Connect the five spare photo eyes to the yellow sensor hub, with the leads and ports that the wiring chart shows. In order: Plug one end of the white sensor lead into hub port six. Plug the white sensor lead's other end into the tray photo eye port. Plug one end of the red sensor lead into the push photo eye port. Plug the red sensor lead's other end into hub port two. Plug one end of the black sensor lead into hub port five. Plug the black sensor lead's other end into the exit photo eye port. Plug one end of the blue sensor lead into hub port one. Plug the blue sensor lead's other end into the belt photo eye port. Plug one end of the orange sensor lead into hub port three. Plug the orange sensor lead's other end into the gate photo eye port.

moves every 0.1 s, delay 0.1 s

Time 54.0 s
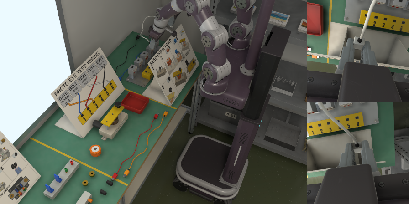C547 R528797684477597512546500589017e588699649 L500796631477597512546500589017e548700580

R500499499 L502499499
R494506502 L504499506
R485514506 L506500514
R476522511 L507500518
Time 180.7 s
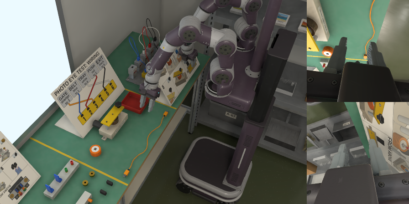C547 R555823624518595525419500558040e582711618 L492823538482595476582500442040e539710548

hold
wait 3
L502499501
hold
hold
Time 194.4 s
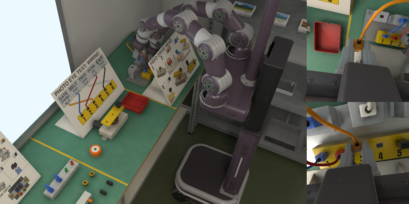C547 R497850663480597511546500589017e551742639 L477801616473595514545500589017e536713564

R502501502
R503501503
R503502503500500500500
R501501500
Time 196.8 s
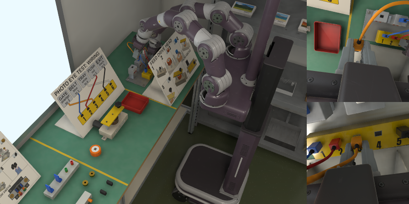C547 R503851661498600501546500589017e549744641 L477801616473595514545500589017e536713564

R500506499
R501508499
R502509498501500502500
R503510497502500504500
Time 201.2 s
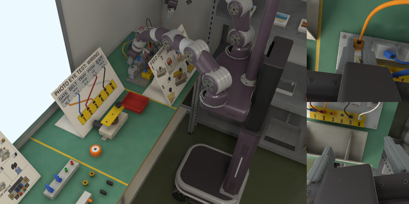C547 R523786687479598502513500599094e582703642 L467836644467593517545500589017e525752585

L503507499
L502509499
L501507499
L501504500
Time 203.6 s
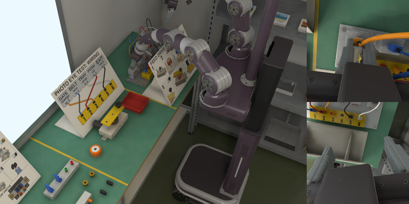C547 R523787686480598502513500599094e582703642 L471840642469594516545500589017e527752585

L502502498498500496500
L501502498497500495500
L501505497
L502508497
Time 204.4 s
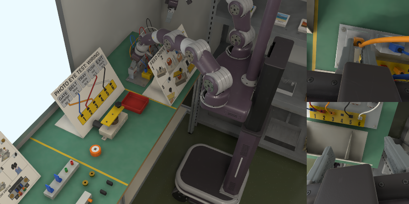C547 R523786686479598502513500599094e582703642 L472842642468593517546499589017e526753586

L502504497499500499500
L500500498498500496500
hold
L500500498499500499500
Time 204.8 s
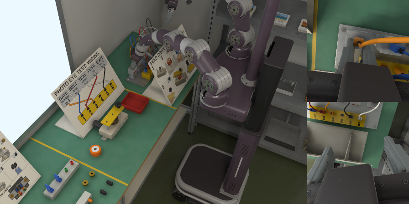C547 R523787687480598502513500599094e582703642 L472842642470594516546499589017e527753585

hold
hold
L500499499
L500497499
hold
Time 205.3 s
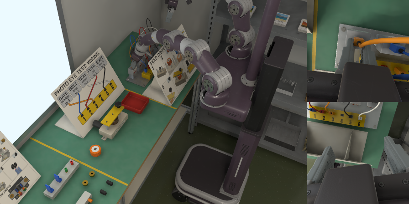C547 R523786686479598502513500599094e582703642 L472842642470594516546500589017e526753586

L500497499500500500515
hold
hold
hold
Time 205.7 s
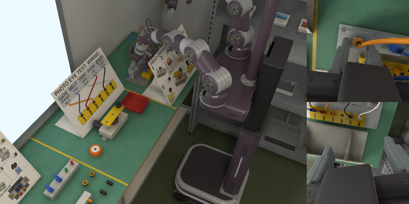C547 R523786686479598502513500599094e582703642 L471842643470594516546500589032e526753586

L500498498
L498488499
L496474499499500500500
L496459497499500499500
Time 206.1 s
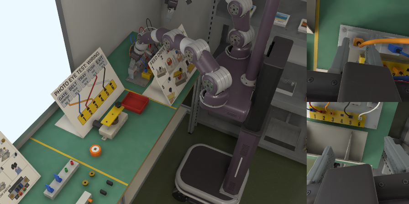C547 R523786687480598502513500599094e582703642 L471838643470594516546500589032e526752585

L499449494499500498500
L506443488498500497500
L514442482498500497500
L522444476498502497500
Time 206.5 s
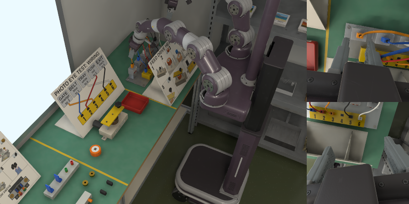C547 R523786686480598502513500599094e582703642 L471817639472595514546500589032e527738582

L527447471498504497540
L526453469498509496540
L523458469497515496540
L518466472497518496521
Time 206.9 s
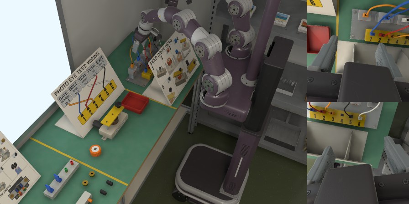C547 R523786686479598502513501599094e582703642 L482796628477596515554500584085e535716572

L514473477497517497500
L510482483498513497500
L507488488498509498500
L504494493499505499500
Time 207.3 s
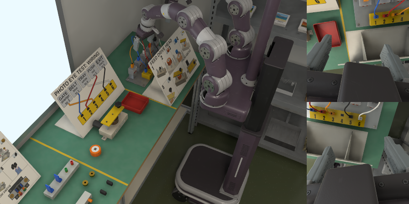C547 R523786686479598502513500599094e582703642 L487786620483597516571500570093e540706563

L502497497
hold
hold
hold
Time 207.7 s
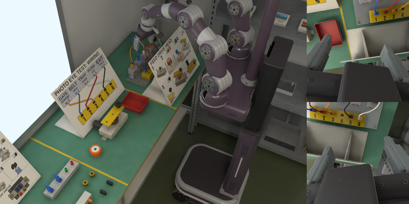C547 R523786686479598502513500599094e582703642 L487785619484597516573501568093e540705561

hold
hold
hold
hold
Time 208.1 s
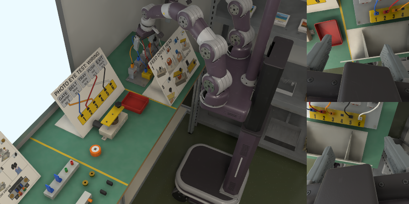C547 R523786686479598502513500599094e582703642 L487785619484597516573501568093e540705561

hold
hold
hold
hold
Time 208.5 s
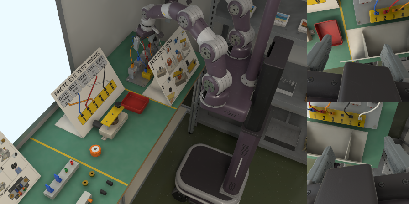C547 R523786686479598502513500599094e582703642 L487785619484597516573501568093e540705561

done
